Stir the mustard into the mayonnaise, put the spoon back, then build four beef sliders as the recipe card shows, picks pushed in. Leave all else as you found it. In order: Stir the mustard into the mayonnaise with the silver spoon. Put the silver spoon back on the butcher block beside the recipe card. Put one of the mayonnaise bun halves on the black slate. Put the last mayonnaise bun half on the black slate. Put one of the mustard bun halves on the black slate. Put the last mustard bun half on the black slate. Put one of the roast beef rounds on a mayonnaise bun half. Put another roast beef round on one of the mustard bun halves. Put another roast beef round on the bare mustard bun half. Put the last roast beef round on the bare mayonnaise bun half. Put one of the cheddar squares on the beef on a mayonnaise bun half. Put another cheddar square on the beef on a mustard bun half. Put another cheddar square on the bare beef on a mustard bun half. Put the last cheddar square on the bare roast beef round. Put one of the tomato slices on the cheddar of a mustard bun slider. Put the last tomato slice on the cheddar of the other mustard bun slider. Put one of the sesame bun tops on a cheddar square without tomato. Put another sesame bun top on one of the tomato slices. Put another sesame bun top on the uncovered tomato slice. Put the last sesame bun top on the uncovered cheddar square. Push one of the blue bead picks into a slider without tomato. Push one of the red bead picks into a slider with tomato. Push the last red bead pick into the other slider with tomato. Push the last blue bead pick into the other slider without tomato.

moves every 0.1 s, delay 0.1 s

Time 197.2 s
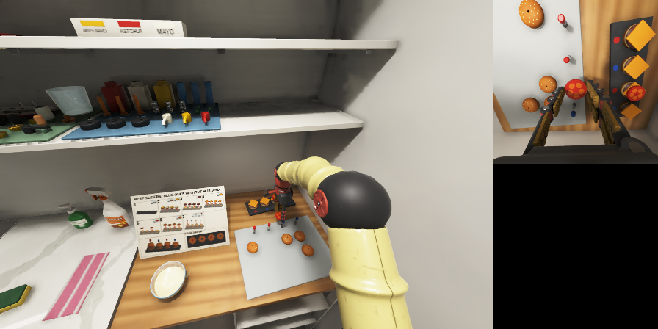C534 R539674390508600501480500598049e541553298

R463501536
R462501537
R463501538
R464501538
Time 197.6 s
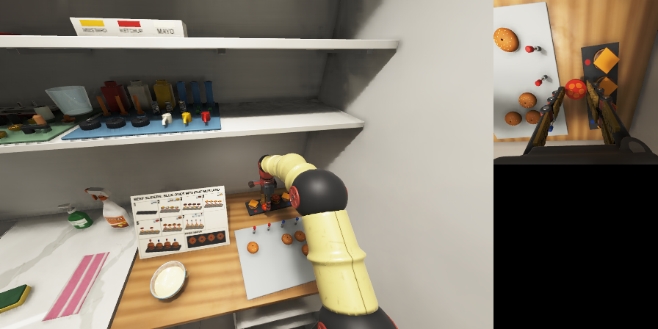C534 R523674406508600501480500598049e534562311

R469504533
R475507527
R484509517
R491510509
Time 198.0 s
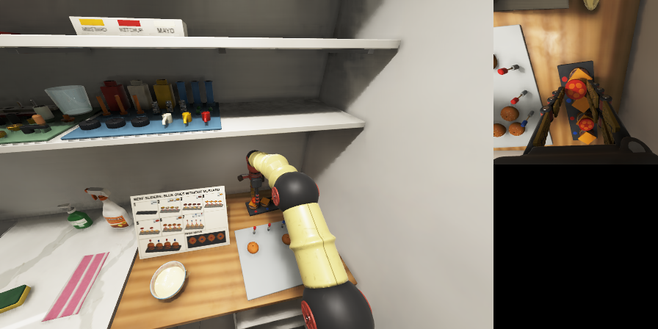C534 R512678418508600501480501598049e529572321

R497510502
R500508499
R501504499500499500500
R501500499
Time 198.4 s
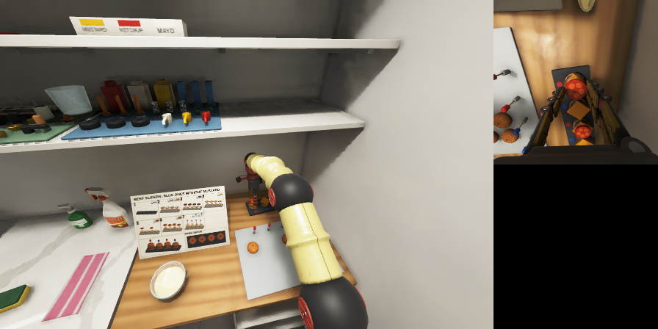C534 R511682419508600502479500598049e528574323

hold
hold
hold
hold
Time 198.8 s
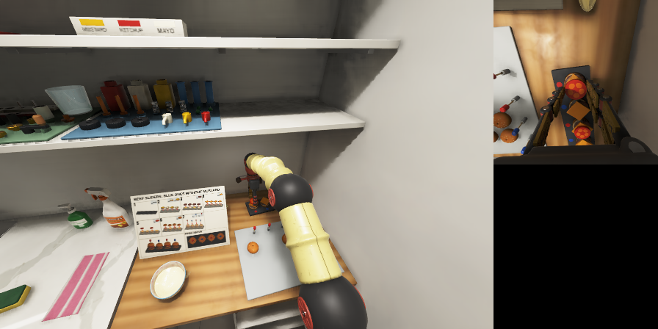C534 R511682419508600502479500598049e528574323

R502498498
R503498498
hold
hold
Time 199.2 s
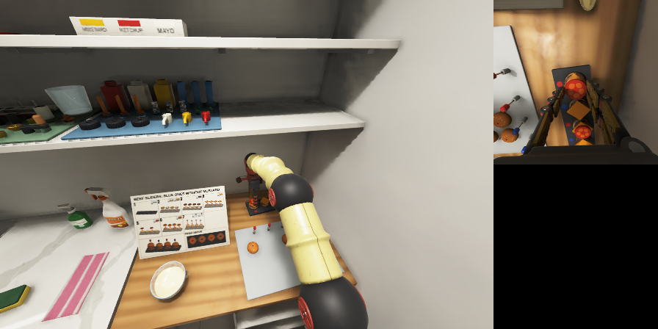C534 R511682419508600502479500598049e528574323

hold
R500501499
R500504498
R500505498
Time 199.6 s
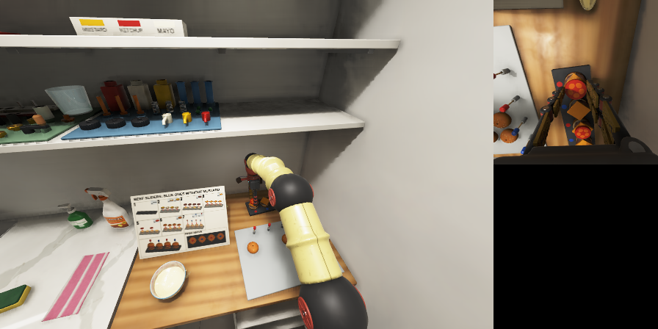C534 R511683419508600502479500598049e528574323

R500504498500501500510
hold
R501499499
hold
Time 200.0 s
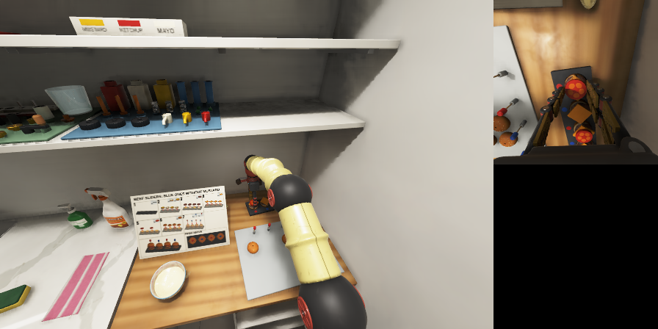C534 R511684419508600501480500598051e528575323

R501498499
hold
hold
hold
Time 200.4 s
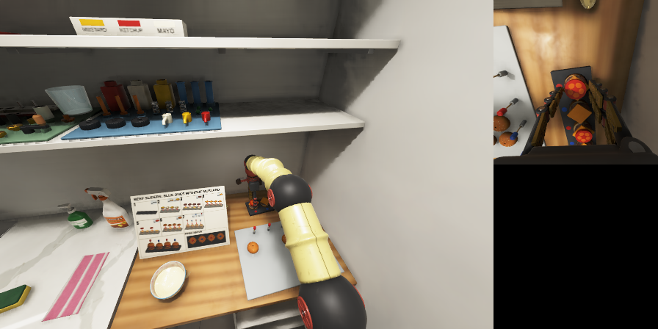C534 R511684419508600501480500598059e528575323

R502490497
R504481494500499500500
R513477483501495501500
R522480470500490501507
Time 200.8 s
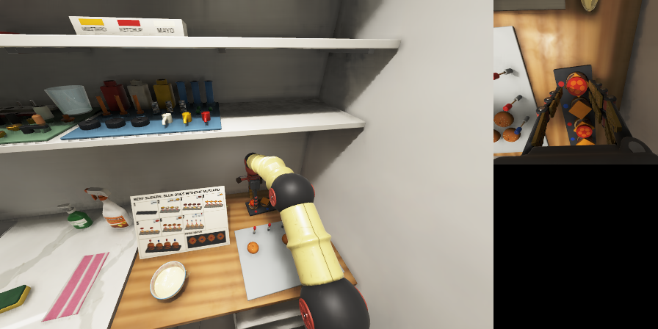C534 R513679415508600502477500597059e530570319

R529485460500486501500
R532490457499482501500
R534494455499481501500
R535495456499481501500
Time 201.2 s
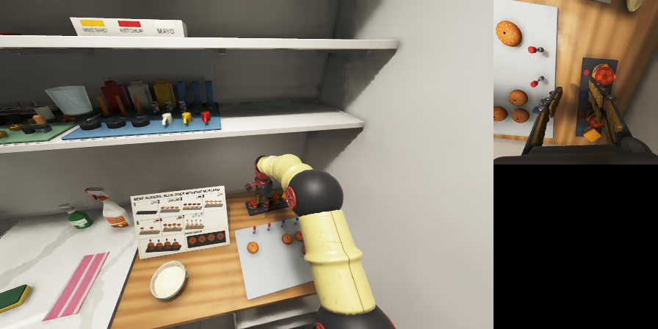C534 R525675399505600504454499589065e536557304

R535497454498481501500
R535500453498480500500
R534504454498480500500
R533507456498481500500
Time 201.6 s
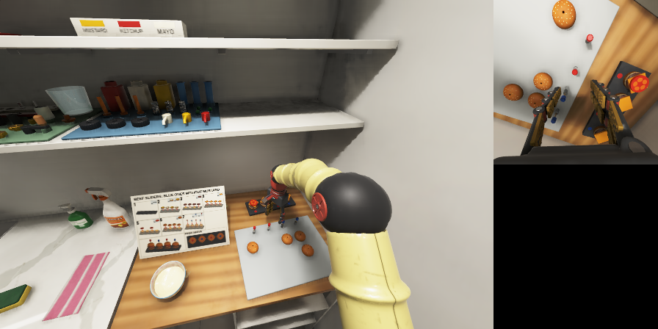C534 R540675379503600504430499571066e543549290

R531510461498483500500
R527514466498486500500
R518516477499491500500
R509516488499496500500
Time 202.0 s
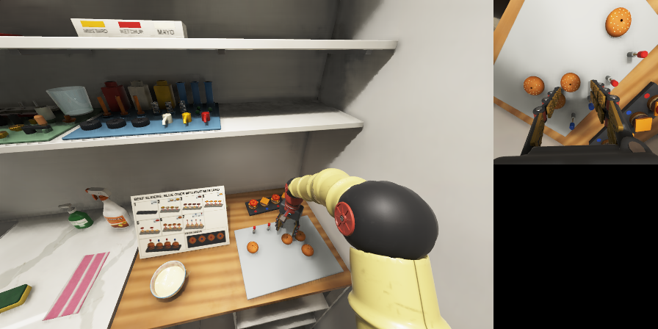C534 R550681365501600503417499555066e546547283

R503512496
R500509498
hold
hold
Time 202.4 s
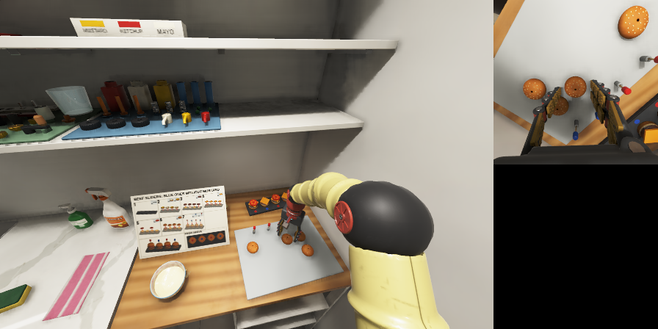C534 R551686364501600502416500555066e547548285

R501498499
hold
hold
hold
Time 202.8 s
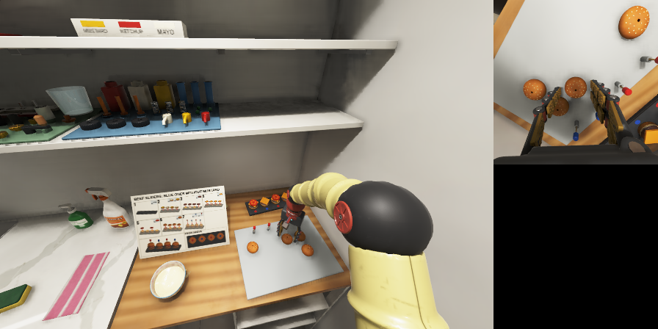C534 R551686364501600502416500555066e547548285

hold
R500499500
hold
hold
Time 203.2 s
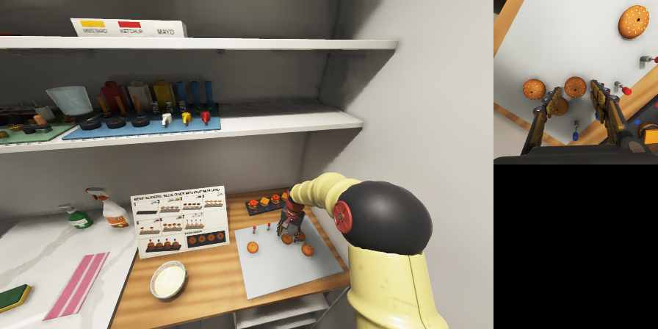C534 R551686364501600502416500555066e547548285

hold
R502504500
R503510501
R503513500
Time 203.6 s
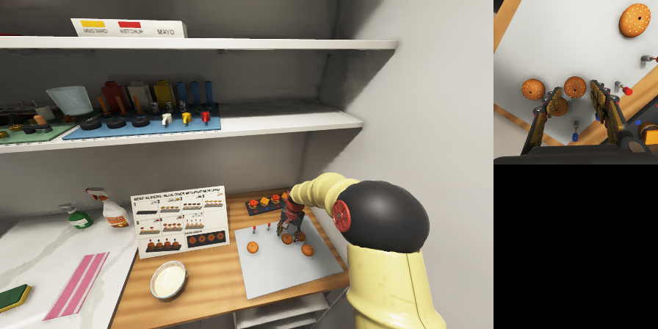C534 R551688365501600502416500555066e547549287

R501511500
R501508499
R501505499
hold
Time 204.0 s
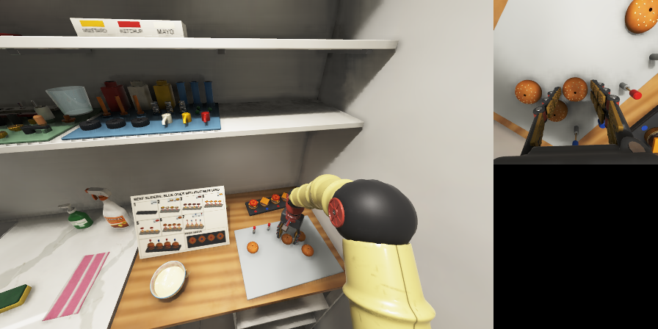C534 R551693365501600502416500555066e547551289

hold
R500498499500500500486
R500499499
hold
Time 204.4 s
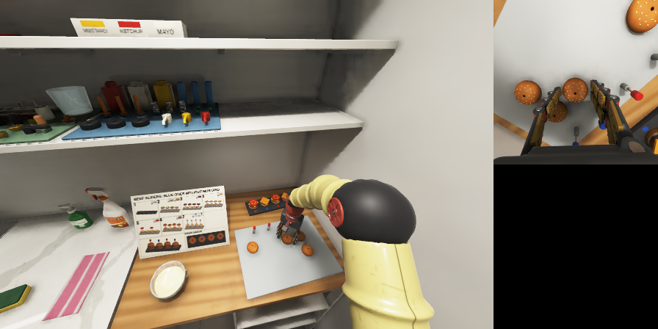C534 R551693365501600502416500555066e547551290

hold
hold
hold
hold
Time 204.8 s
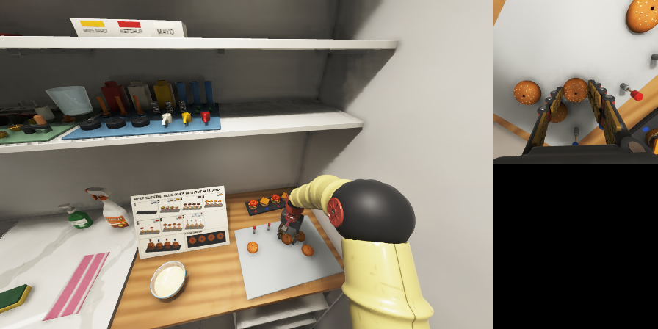C534 R551693365501600502416500555055e547551290

hold
R501489499
R501478501
R502465505
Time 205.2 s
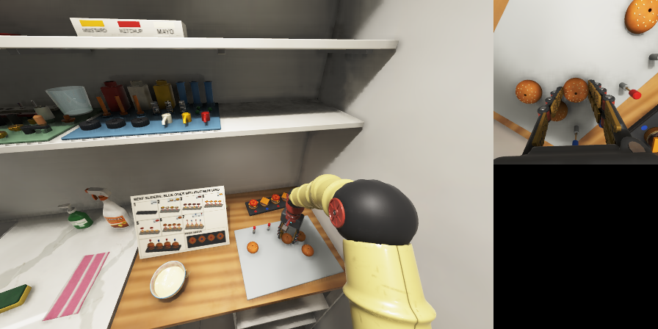C534 R551689365501600502416500555055e547549287

R503460510
R505467520
R506480531
R508492542
